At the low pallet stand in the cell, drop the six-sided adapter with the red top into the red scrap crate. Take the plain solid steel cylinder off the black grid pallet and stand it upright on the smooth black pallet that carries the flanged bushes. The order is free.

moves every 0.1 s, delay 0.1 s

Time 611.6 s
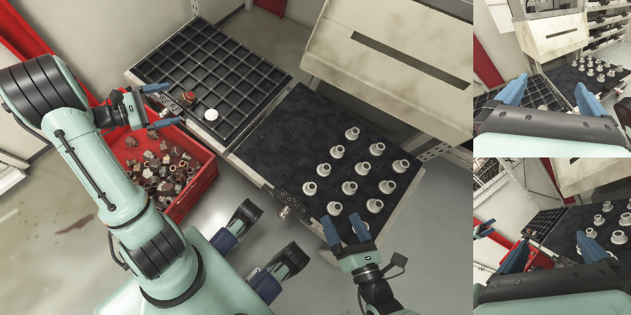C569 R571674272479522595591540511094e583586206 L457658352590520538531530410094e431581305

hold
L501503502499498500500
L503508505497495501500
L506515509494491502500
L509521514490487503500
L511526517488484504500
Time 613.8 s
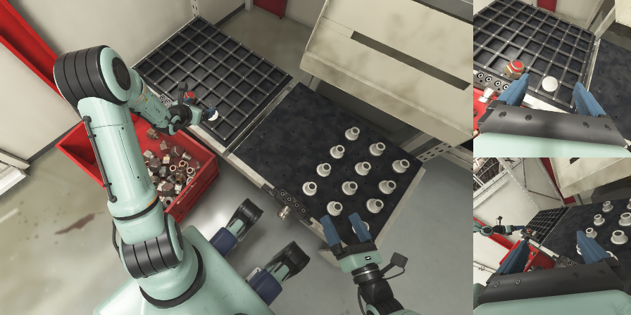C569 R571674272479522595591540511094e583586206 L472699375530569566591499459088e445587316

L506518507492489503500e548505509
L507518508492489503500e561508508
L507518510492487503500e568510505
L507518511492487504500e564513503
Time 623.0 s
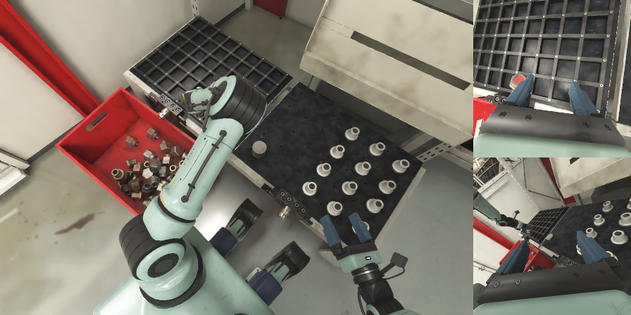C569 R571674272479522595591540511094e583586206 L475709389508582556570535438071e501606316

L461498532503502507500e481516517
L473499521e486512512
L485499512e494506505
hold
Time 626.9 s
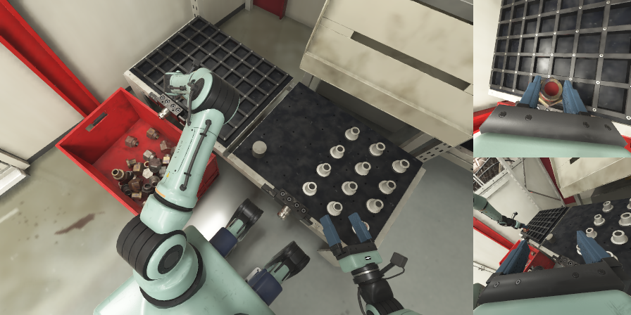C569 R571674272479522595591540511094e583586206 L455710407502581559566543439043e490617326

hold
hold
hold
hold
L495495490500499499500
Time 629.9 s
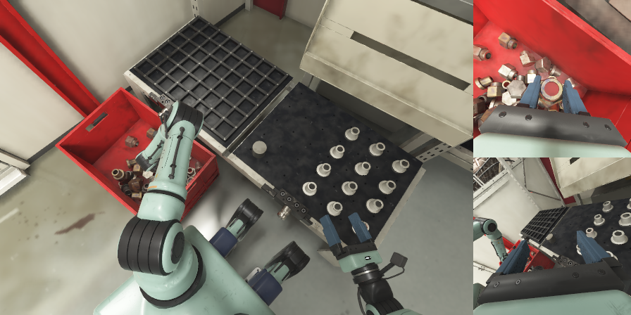C569 R571674272479522595591540511094e583587206 L428763356510587549598501479043e466652332

hold
hold
hold
L500499499
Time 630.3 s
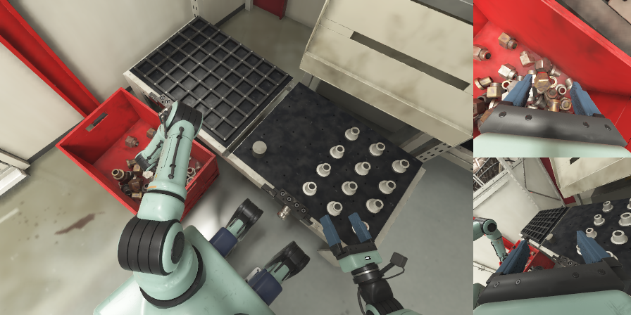C569 R571674272479522595591540511094e583587207 L428763357511586549598500479075e466652333

L500488498e506493501
L499475496e507480503
L499459493e509467504
L499448492
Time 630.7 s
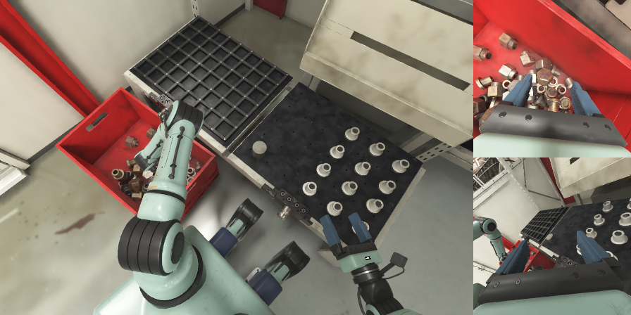C569 R571674272479522595591540511094e583587207 L428761356511587549598500479075e467650333

L498441490
L498439490500500500500
L498442490
L499447491
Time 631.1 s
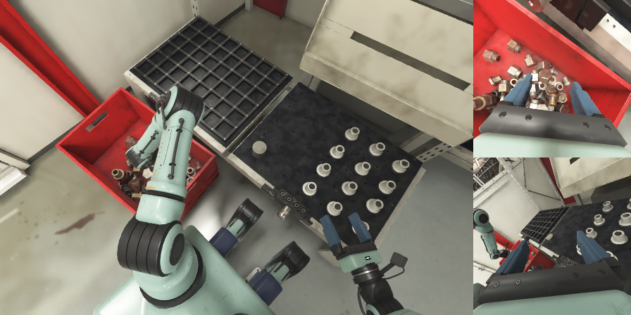C569 R571674272479522595591540511094e583586207 L427743353510587549598500479075e468635334

L499459492e503462495
L499470494
L500483497
hold
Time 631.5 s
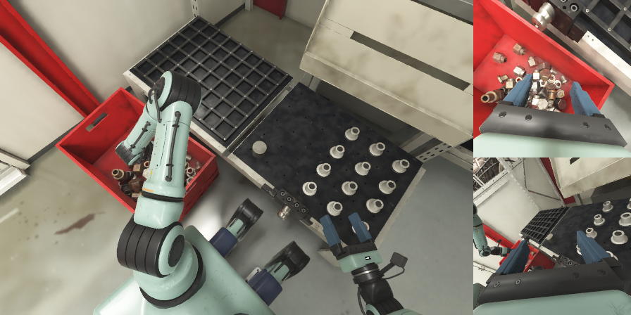C569 R571674272479522595591540511094e583586207 L427729350510587549598500479075e469621332

hold
hold
hold
hold
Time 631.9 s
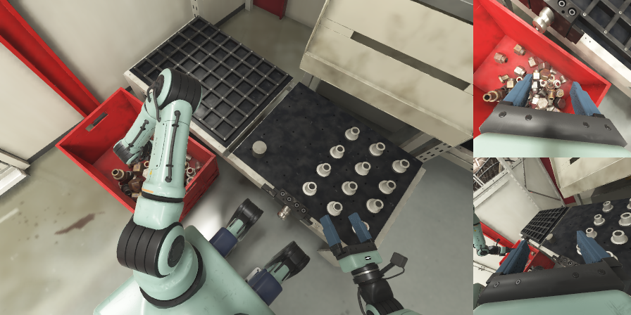C569 R571674272479522595591540511094e583586207 L427726350510587549598500479075e469619332

hold
hold
hold
hold
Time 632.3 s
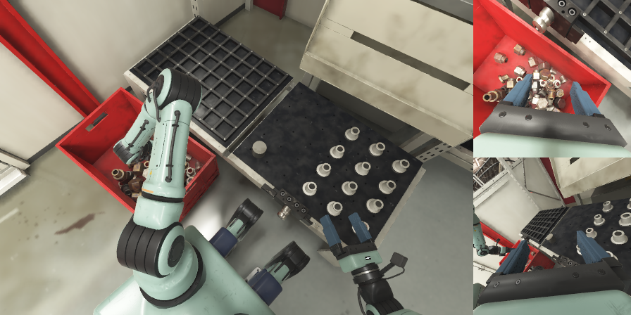C569 R571674272479522595591540511094e583586207 L427726350511587549598500479075e469619332

hold
hold
hold
hold
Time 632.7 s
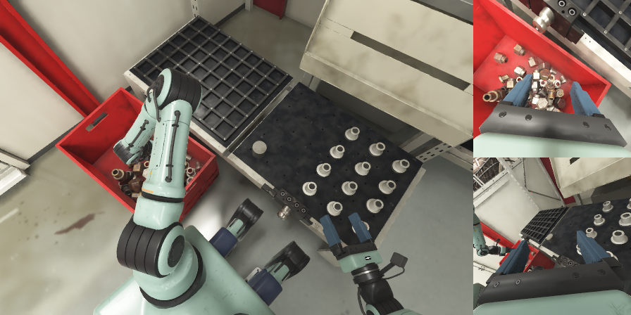C569 R571674272479522595591540511094e583586207 L427726350511587549598500479075e469619332

done
